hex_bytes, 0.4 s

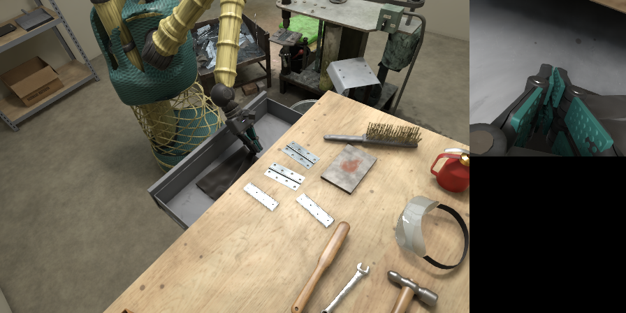R -31 849 726, 42 81 -42, -69 -2 -72, 2. Camera 1673, -10 77 63, 99 13 0

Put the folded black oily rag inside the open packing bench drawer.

8757949DE7EC8FA7F4FEF
